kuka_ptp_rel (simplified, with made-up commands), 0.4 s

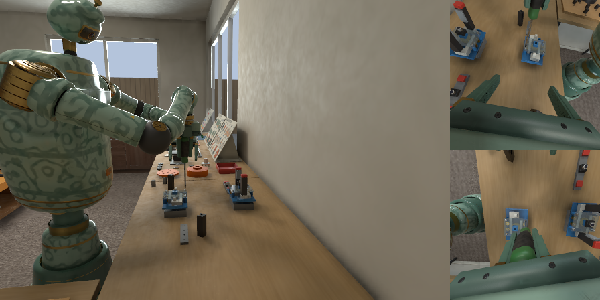R joints 69 -1 -64 91 117 -140 -154, 411 68 996, -3 9 -100, 95 30 0, 29. L joints 45 71 -56 109 132 -69 -52, 397 242 940, 0 -71 -71, -100 0 0, 100. Torso joints 353. Base. Camera 455 -958 1216, 11 97 -20, 99 -11 1

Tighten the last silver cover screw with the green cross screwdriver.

R: PTP_REL {A1 -1.26, A2 0.49, A3 -0.08, A4 1.02, A5 -2.05, A6 0.87, A7 1.13}
R: GRIP(0.0)
